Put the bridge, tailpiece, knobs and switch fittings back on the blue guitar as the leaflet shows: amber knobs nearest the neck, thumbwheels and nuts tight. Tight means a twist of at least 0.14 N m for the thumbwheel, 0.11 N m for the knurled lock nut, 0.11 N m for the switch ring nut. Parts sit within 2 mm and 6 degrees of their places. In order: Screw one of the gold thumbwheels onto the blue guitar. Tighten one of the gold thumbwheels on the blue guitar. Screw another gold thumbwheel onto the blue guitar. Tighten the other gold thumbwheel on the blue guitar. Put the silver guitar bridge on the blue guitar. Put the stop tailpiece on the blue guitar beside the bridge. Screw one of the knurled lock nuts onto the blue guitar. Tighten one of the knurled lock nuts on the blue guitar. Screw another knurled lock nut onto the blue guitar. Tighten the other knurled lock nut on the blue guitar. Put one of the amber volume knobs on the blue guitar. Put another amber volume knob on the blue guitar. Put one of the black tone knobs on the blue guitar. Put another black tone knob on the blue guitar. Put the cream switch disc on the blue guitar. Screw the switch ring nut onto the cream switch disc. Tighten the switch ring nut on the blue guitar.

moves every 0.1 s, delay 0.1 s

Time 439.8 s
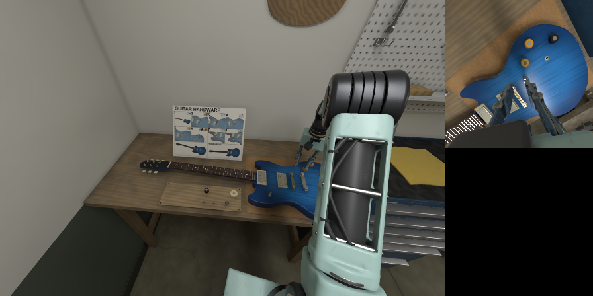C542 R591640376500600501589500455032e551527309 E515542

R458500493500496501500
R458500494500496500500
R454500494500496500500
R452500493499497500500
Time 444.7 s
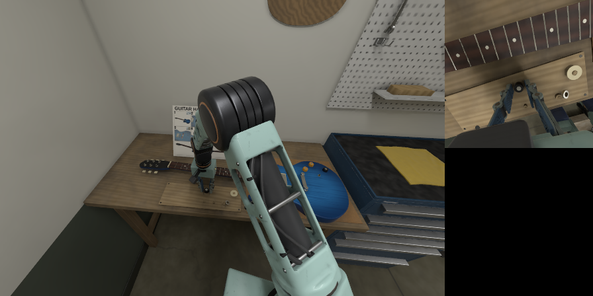C542 R481664359499600500599501484032e504530303 E515542

hold
hold
hold
hold
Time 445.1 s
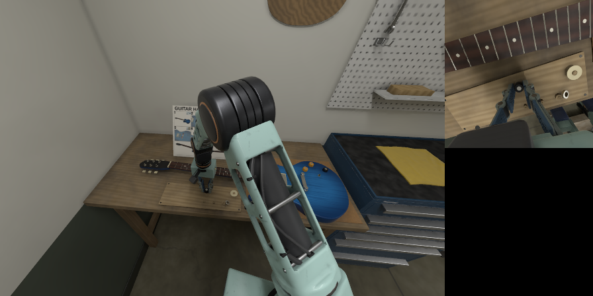C542 R481664359499600500599501484022e504530303 E515542

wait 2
R500497500
R500493500
R500490499
R500487499
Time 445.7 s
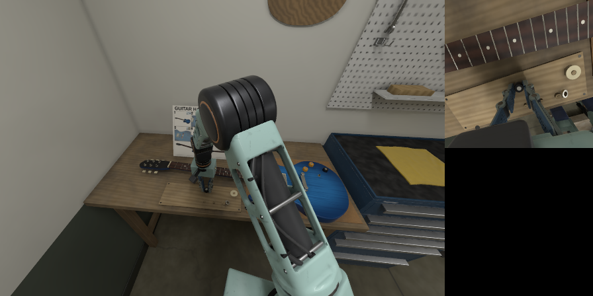C542 R481662359499600501599501484022e505529302 E515542

R500481499
R500475500
R500471499e502488486
R501471499e503488486
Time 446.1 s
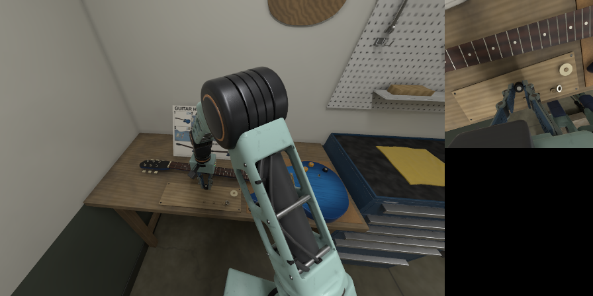C542 R481653359499600501599501484022e507524297 E515542

R506473500
R513476502500501499500
R522482503500502499500
R528488504499502500500
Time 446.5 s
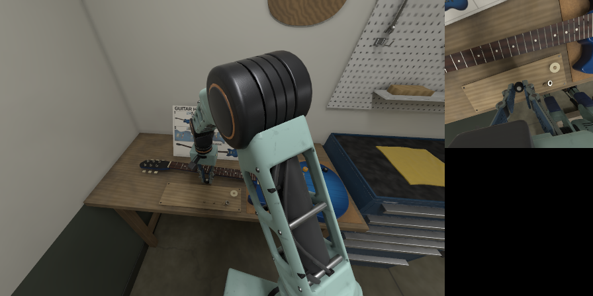C542 R484642359500600501599501483022e511519292 E515542

R533493505499503500500
R536494506500503500500
R537497505500502500500
R537499506500502500500
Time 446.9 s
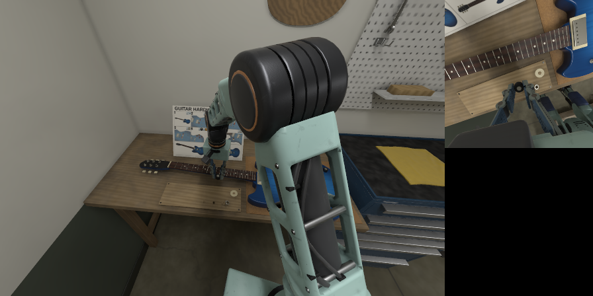C542 R499638361499600501598501479022e518517292 E515542

R540499507500503499500
R543498507500503499500
R546498505500503499500
R548498504500504500500
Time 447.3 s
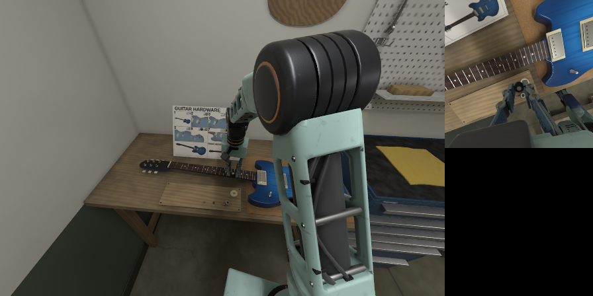C542 R517638364500600501597500475022e524516293 E515542

R546499504500504500500
R546500505500503499500
R548500506500503499500
R549500507500503500500
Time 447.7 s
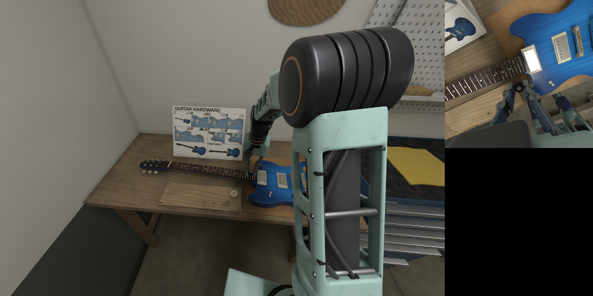C542 R538638366500600500596500470022e532516295 E515542

R550501505500503500500
R551502504501504499500
R549501505501504499500
R549499506500503500500
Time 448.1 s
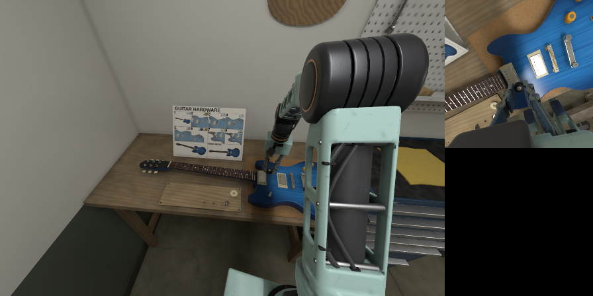C542 R559638368500600501594500465022e540518299 E515542

R549499506500503500500
R547499506501503499500
R545500505500503499500e515510511
R543500505500503499500e516512512
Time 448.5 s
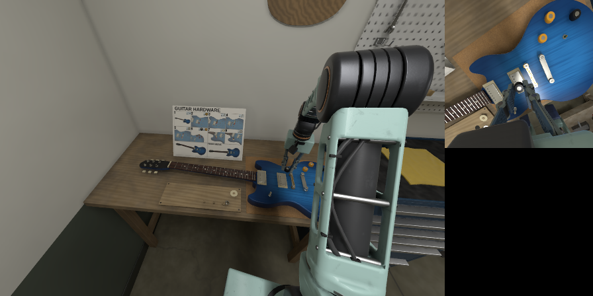C542 R580637370500600501592500461022e548522304 E515542

R541501505500503500500e518512510
R540500505501503500500e519512510
R537501505501503500500
R534502505
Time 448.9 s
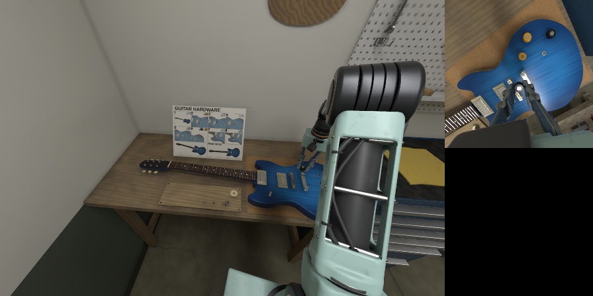C542 R598638372499600501590501457022e556528308 E515542

R532502505500502499500
R531502505500503499500
R529502504
R529504503501502500500
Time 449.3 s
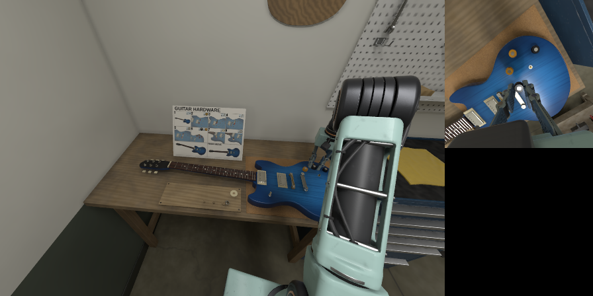C542 R612639374500600500589500454022e564534311 E515542

R524510502501502500500
R518517501
R510523501500501499500
R504524501
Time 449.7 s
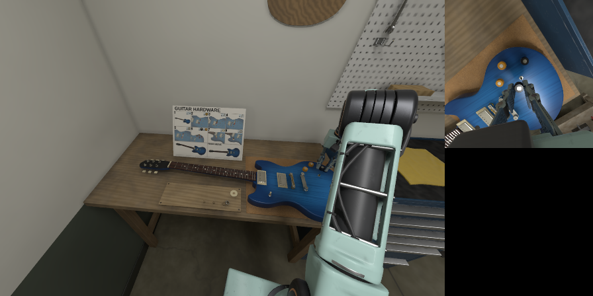C542 R622644375500600501588501452022e569540314 E515542

R500515500
R500505499
hold
hold
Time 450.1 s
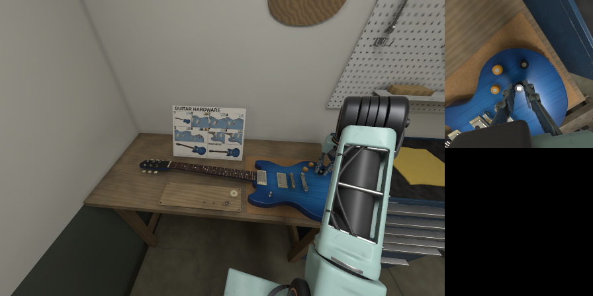C542 R622649375500600501587500452022e570541315 E515542

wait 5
R500501500
R501503500
R501504500
R502504500
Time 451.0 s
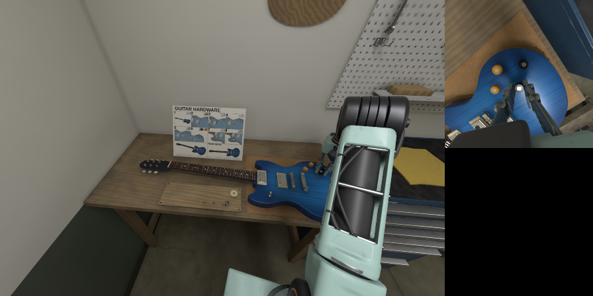C542 R622650375500600501587500452022e570542315 E515542

R501504499
R501503499
R500502500
hold
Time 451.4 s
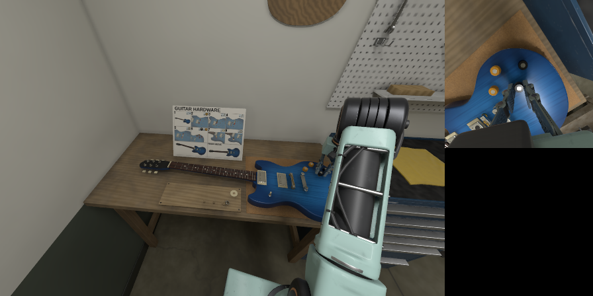C542 R623651374500600501587500452022e570542316 E515542

hold
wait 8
R500501500
hold
R500502500
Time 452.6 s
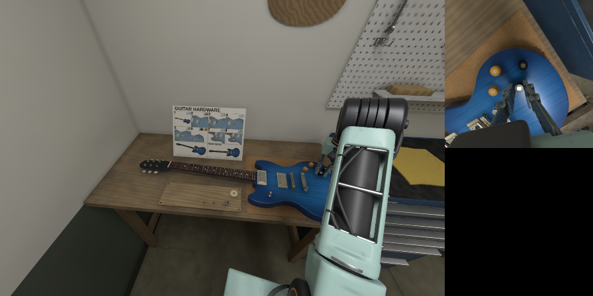C542 R623652375500600501587500452022e570542316 E515542

R501502500
R501503501
R501502501
R501502501
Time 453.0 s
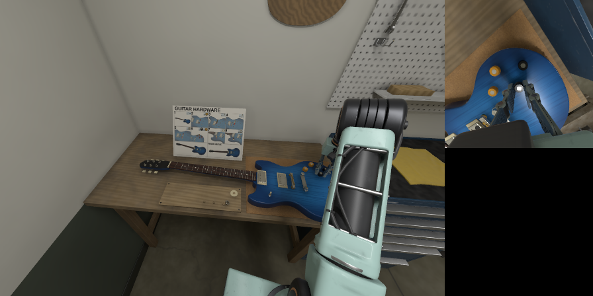C542 R623653375500600501587500452022e571543316 E515542

hold
R501502500
hold
R500502501
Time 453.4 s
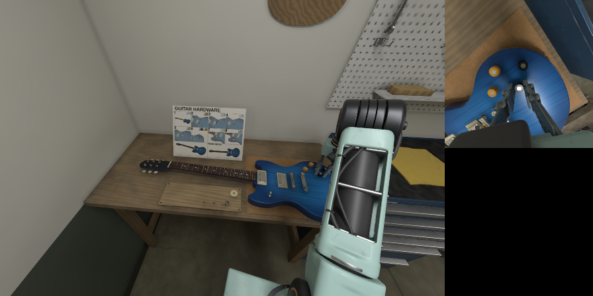C542 R623653374500600501587500452022e571543316 E515542

hold
R500502501
R501502501
R500502501
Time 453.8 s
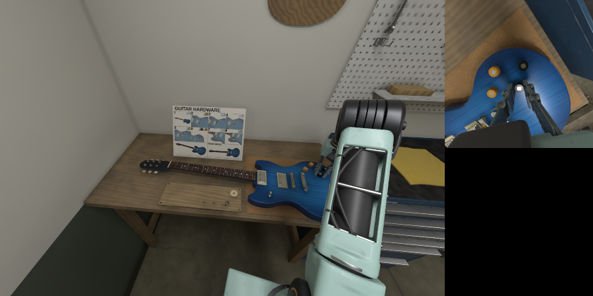C542 R623654375500600501587500452022e571543317 E515542

R500503501
hold
R500504501
R500504501
R500505501500500500500
R501505501
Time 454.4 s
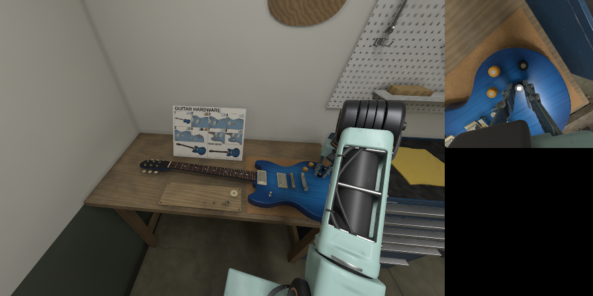C542 R623654375500600501588500452022e571544317 E515542

R501506501
R501507501
hold
R501508501
hold
R501501501
hold
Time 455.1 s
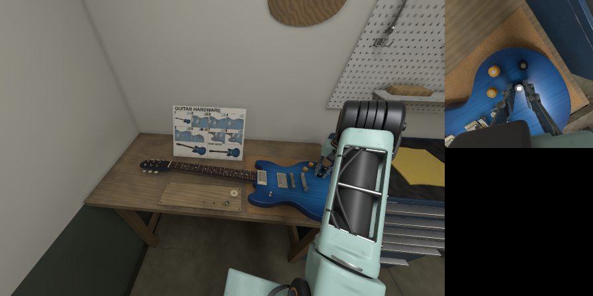C542 R623654375500600501588501452022e571544316 E515542

hold
hold
hold
hold
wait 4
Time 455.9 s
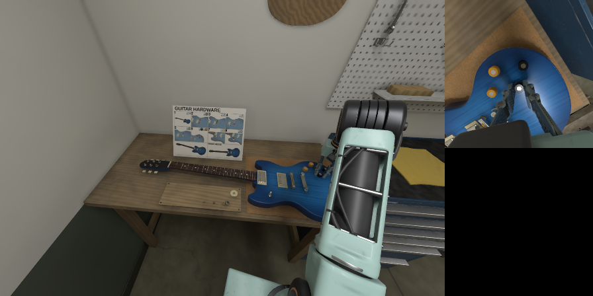C542 R623654375500600501588501452022e571544316 E515542

hold
hold
R501500500
hold
hold
R500499500
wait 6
R500499499500500500515
R500499499500500500510
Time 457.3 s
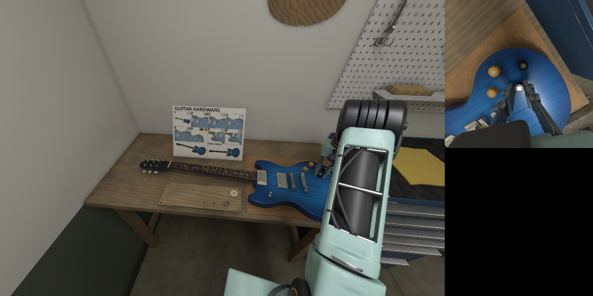C542 R623654374500600501588501452022e571543316 E515542

hold
R500501500
R500499500
R499495500
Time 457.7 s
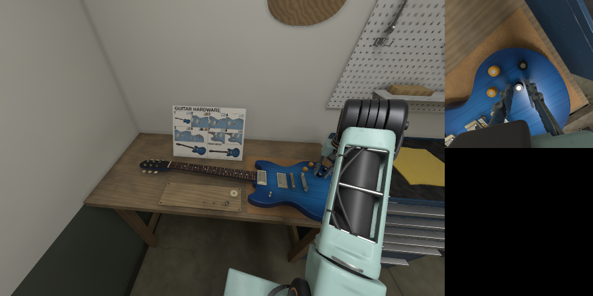C542 R623654374500600501588501452032e571543316 E515542

R499489500
R499485500
R500487500
hold
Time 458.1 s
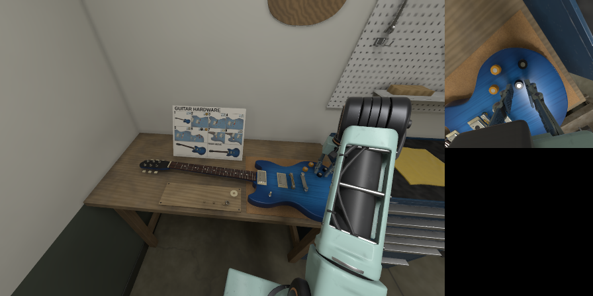C542 R622649374500600501588501452032e570540314 E515542

R500499500
hold
hold
hold
hold
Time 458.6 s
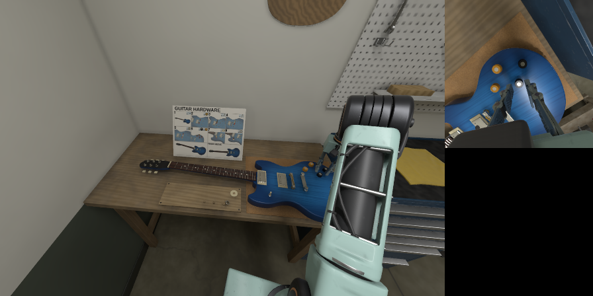C542 R622648374500600501588501452032e570540314 E515542

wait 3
R497492499
R492485498500499500500
R484486497500498500500
R478493495500498500503
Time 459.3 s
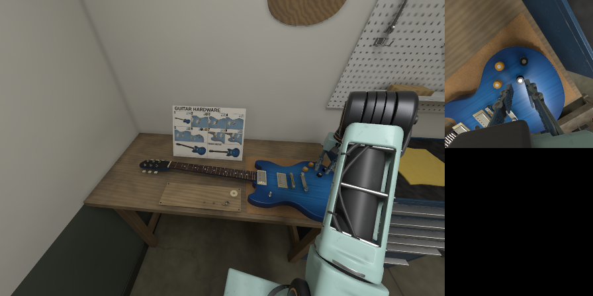C542 R620644374500600501588501453032e569538313 E515542

R474497495500498500500
R470497494500498500500
R468497493499497500500
R467497493499497500500
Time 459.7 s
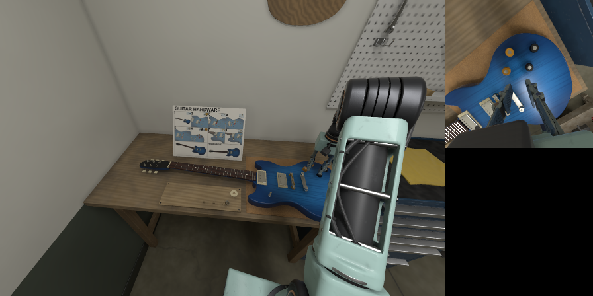C542 R606642371500600501590500456035e560530309 E515542

R463499493500497500500
R461501493500497500503
R459501493499496501500
R458501494499496501505
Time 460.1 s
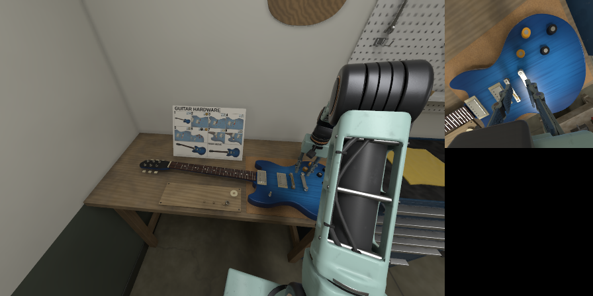C542 R590642368500600501592500461038e552524305 E515542

R457501494500497500500
R455501493500497500500
R454500493500496501500
R455500492499496501503
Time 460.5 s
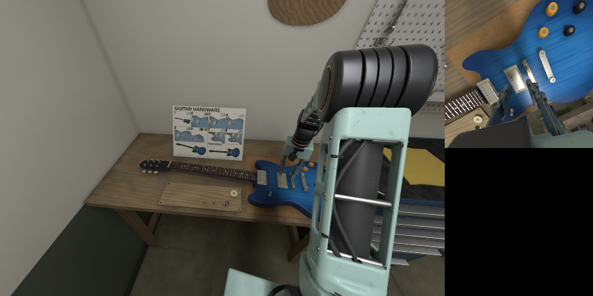C542 R570642365500600502594500466041e544519300 E515542

R453501491499496500500
R453500490500496500500
R453500490500496501500
R456500491499496501503
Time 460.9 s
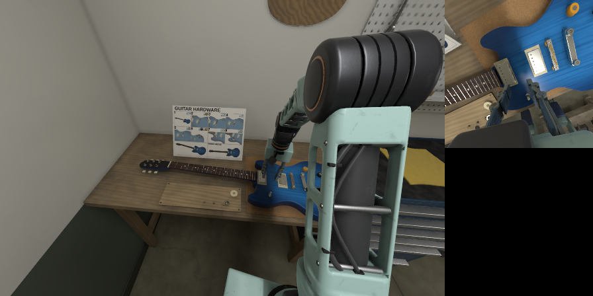C542 R550643361500600501596500471044e536516295 E515542

R458500492499496500500
R459501492500496500500
R461501493500497501500
R464502493500497501500e485499495
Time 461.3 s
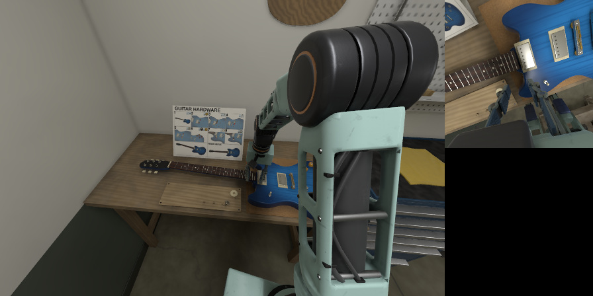C542 R532643358500600501597500477047e530514292 E515542

R465505493500497500500
R466509493500497500500
R471514494500497501500
R477519495500497501500
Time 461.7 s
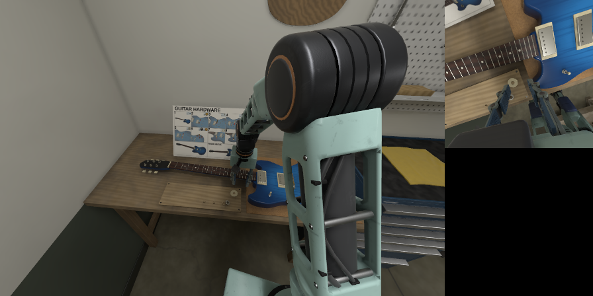C542 R517647355500600501598500481047e523515292 E515542

R487523497
R494526498
R500527499
R501525499500500500500
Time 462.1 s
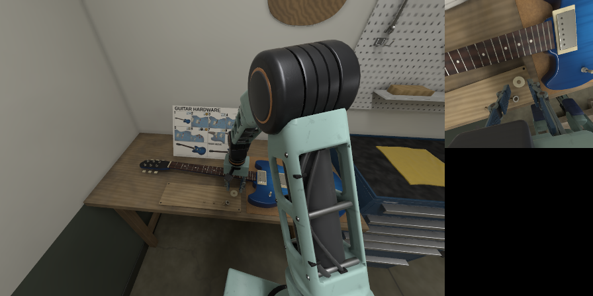C542 R514658354500600501598501483047e520520298 E515542

R500515500
hold
hold
hold
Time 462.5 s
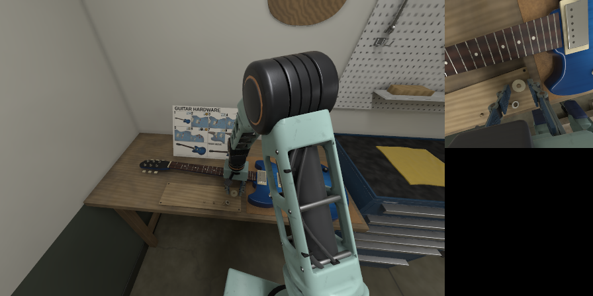C542 R514662354500600501598501483047e520522301 E515542

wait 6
R500501500
hold
R500502500
hold
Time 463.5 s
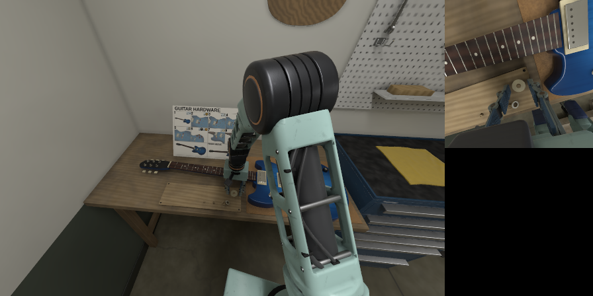C542 R514662354500600501598501483047e520522301 E515542

R500502500
hold
R500501501
R500500501500500500484
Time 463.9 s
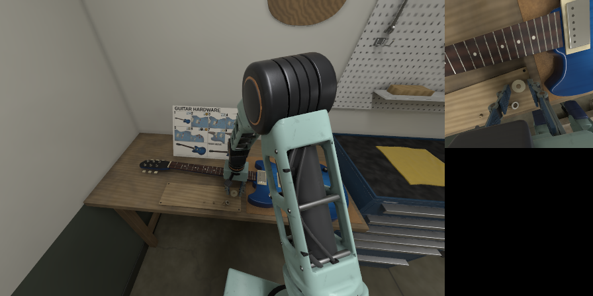C542 R514663354500600501598500483047e520522301 E515542

hold
hold
hold
hold
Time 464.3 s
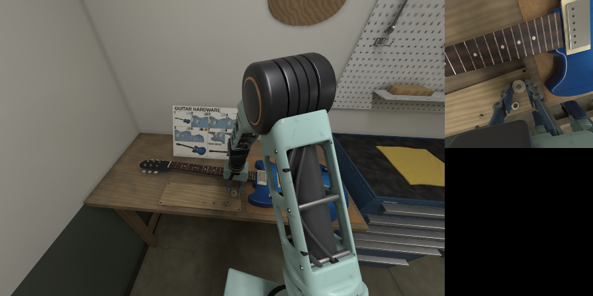C542 R514663354500600501598500483033e520522301 E515542

hold
R500498500
R500496500
R501493500
R501491500
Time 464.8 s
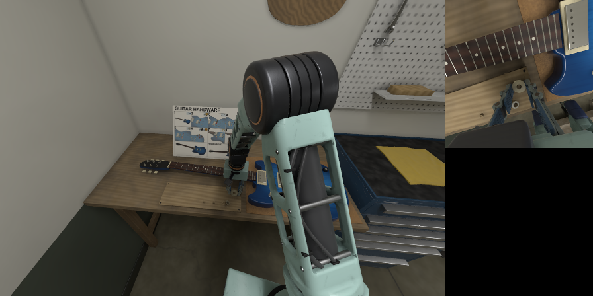C542 R514661354500600501598501483033e520522300 E515542

R500486500
R499481500
R500478500
R502478499
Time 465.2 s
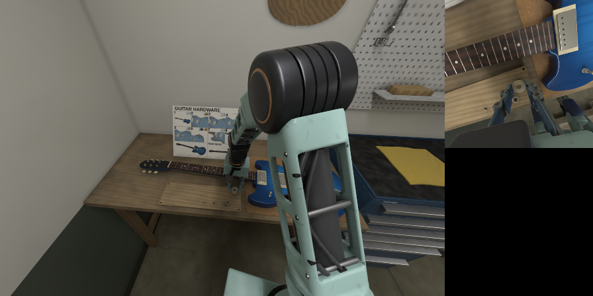C542 R514653354500600501598501483033e521518296 E515542

R508478499
R516480498
R525486497
R531491496
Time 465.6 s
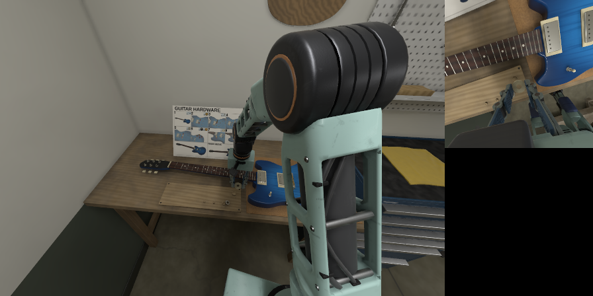C542 R521645353500600501598501483033e526514290 E515542

R534495495
R536498494
R535500494
R534501494
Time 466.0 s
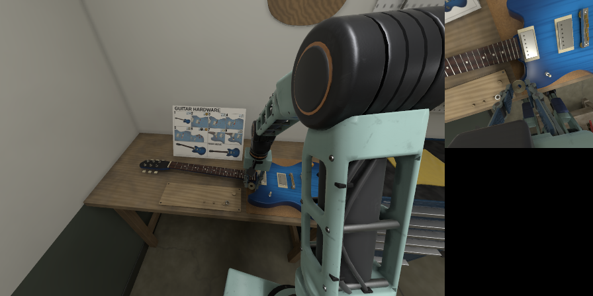C542 R536644351499600501598501483033e532512288 E515542

R532501494
R530501493
R526502493
R522503494
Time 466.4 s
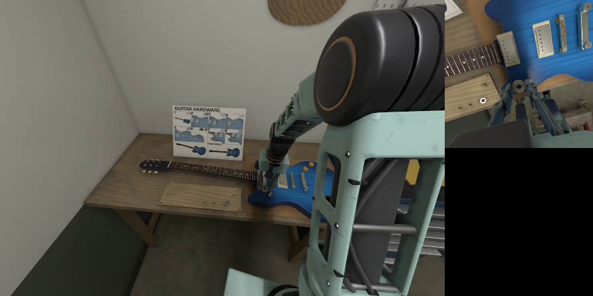C542 R549644348499600501598501483033e537511287 E515542

R518506496
R513508498
R507506499
hold
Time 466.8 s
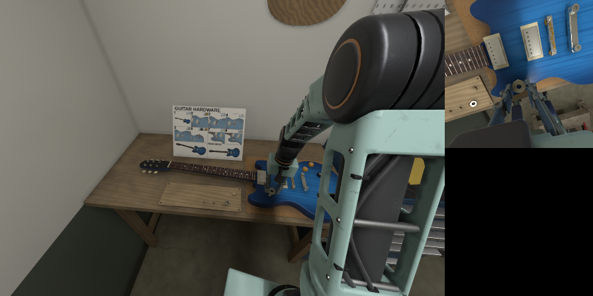C542 R555647346499600501598501483033e539512289 E515542

hold
hold
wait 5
R499501501
R499502502
